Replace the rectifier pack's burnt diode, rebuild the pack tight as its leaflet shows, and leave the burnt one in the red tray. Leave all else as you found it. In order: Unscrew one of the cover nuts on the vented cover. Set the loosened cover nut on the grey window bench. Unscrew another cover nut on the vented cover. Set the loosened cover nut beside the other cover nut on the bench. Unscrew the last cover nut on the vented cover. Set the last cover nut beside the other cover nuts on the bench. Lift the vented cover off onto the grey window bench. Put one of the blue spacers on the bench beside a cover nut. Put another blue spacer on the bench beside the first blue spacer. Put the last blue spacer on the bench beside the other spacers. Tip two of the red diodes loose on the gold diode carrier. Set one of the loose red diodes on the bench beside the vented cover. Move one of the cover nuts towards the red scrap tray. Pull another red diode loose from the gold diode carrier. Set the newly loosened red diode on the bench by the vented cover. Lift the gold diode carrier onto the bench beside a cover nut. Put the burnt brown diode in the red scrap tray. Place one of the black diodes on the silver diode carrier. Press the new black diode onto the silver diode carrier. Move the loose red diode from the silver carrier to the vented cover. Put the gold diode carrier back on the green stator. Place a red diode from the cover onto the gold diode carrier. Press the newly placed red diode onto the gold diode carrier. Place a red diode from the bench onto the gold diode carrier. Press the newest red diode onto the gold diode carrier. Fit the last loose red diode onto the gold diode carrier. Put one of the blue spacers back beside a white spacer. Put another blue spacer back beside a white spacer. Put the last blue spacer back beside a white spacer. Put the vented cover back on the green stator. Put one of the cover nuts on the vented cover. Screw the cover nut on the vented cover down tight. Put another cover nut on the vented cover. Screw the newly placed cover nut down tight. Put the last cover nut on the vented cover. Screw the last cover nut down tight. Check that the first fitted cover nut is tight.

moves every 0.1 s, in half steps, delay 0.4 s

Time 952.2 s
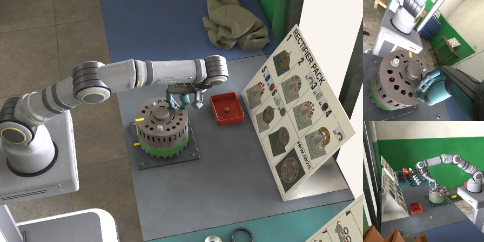C549 R488786506498600500418499558007t512530604i519548605m506549605e435732478

R500498498500570500500
R500498498500570500500
R498498498500570500500
R498498498498570500500
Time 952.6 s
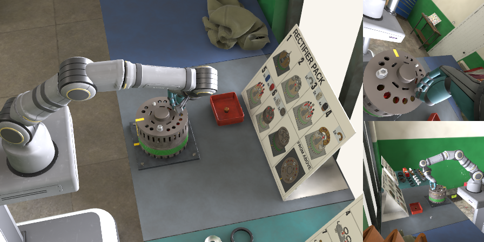C549 R488786506498600500451499587006t511529604i519548605m506549605e428723474

R498498498498570500500
R498498498500568500500
R498498498500568500500
R498498498500568500500
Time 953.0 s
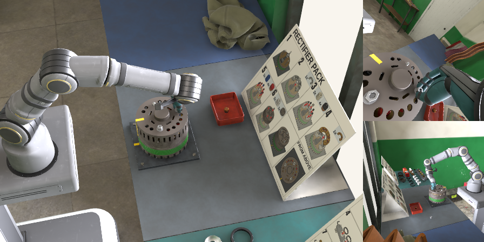C549 R488786506498600501494499600006t511529603i519548605m506549605e419716473

R498498500498570500500t506517494m499489495
R498498500500570500500
R498498500500570500500
R498498500500568500500
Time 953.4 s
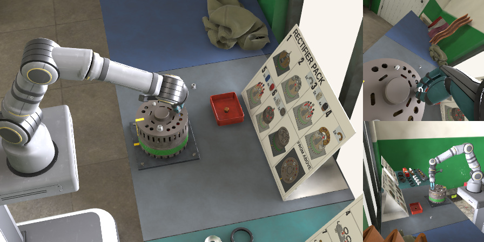C549 R489786506499600501532499595006t510530603i519548605m506549605e411711475

R498498500498568500500t506516494i499492497m499491495
R498498500498570500500t505515495i499493497
R496500500498570500500t505513495
R496500500500570500500m500492496
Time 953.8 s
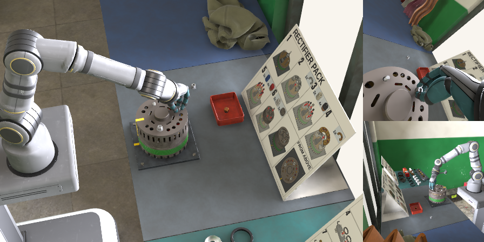C549 R489786505499600502570499571006t511529604i519548605m505549605e402707478

R498498502500568500500t503514495i498491497
R498498502500568500500t502515494i498489496m501490495
R498498502500568500500
R498498502500570500500i498488495
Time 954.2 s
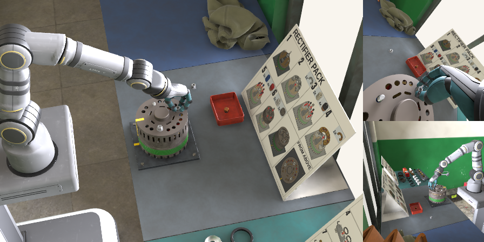C549 R489786505500600501594500534006t513530604i520550605m504549605e395705481

R498498504498570500500m499489494
R500498504498570498500
R500498502498570498500
R500498502500570500500
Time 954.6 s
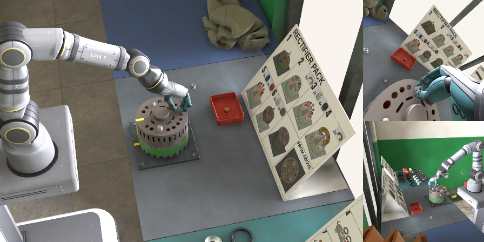C549 R489786504500600502600500491006t513531603i520550606m506550605e394705483

R500498502500570500500
R500498502500570500500
R500498502498568500500
R500498502500568500500
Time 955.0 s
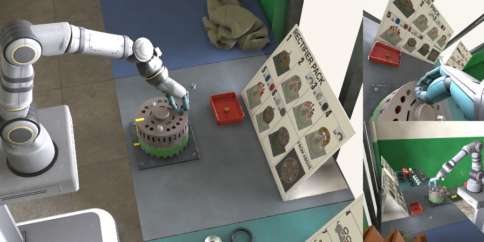C549 R488786504501600501586500449006t512530603i520549605m505549605e398706486

R500498502500568500500
R500498502500570500500t504517494i498489496m500492497
R502498502500570502500
R502498502500570502500
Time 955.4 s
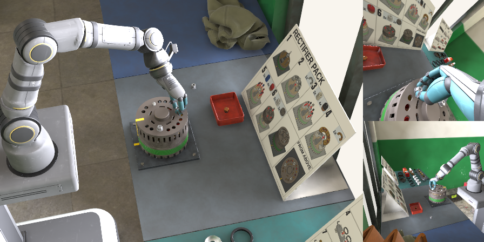C549 R488786504501600500556500417006t512530603i520549605m505549605e405709490

R502498502500570500500
R502498502498568500500t504514495i498491497m500494497
R502500500498568500500t504512496i498492497m500495497
R504500500500570500500t504510497i498493498m500496498
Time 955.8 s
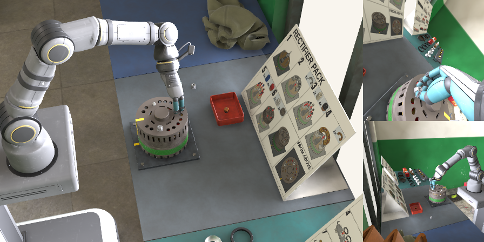C549 R487786504501600500509500400004t512530604i520549605m505546604e416716496

R504498500500570500500t503508497m500497498
R504498500500568500500
R502498498500556500500t503507498
R502498498500542500500
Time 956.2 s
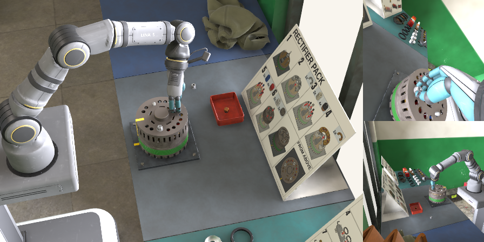C549 R487786505501600499471499404005t512530604i521549605m505546604e422721499

R502498498500524500500t503511497i498491497m499495498
R502498498500512500500t504512496
Rm499496498
Rt504510497i498492497m500497499
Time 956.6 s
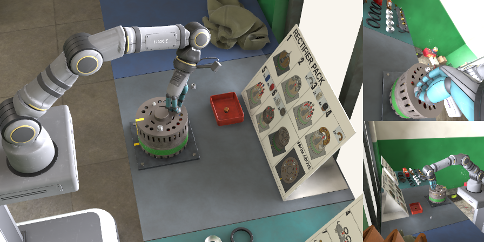C549 R487786505501600499436500423006t512529604i520549606m506547604e429729500

Rt503509497i499493497m500498499
Rt503506498i499495498
Rt501502499i500498499m500499499
Rt500499500i500501500m500501500
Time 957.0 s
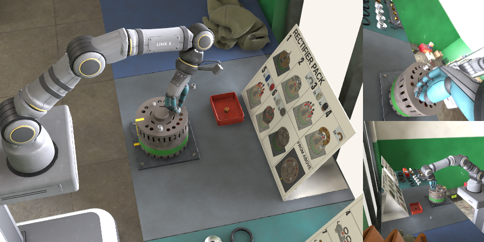C549 R487786505501600499430499429005t512530604i520549606m505546604e431731500

Rt500499500i500501500
Rt500499500i500502500m500502500
Rt500498500i499502500m500503500
Rt501494500i499506500m500507500
R500500500i500505500m500507500
Rt501497500m500506501
Rt500499500
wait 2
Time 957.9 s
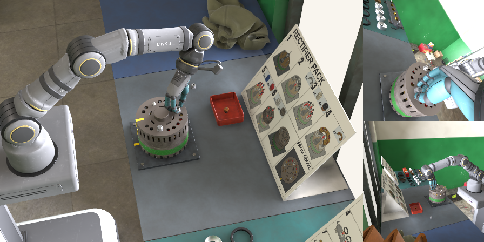C549 R487786505501600499430499429013t512526604i520553606m505550604e431731500

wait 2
R502500500502494500500
R502496500502486500500
R502492500502474500500e489484495
R502490500500462500500
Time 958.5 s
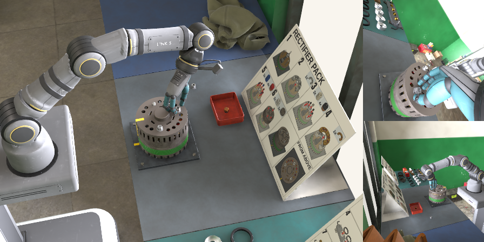C549 R487785505500600498430499429021t513522604i520556606m505556605e431731500

R500492498500438498500
R500496498500416498500
R498498500500402500500
R500498500500400500500
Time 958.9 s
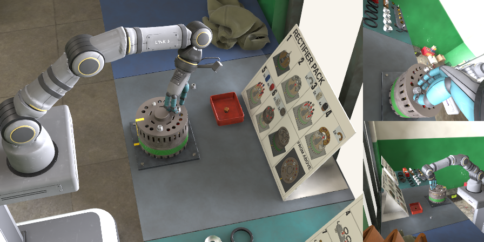C549 R488784505500600499441499419021t513522604i520556606m505556605e430729500

R500498498500398500500
R500498498500398500500
R500498498500398500500
R500498500502400500500
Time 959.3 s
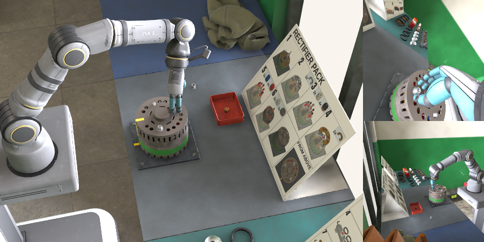C549 R488784505501600499487500401021t513522604i520556606m505556605e422721499

R500498500502398500500
R500500498502402498500
R500502498500420498500
R500504498500442498500
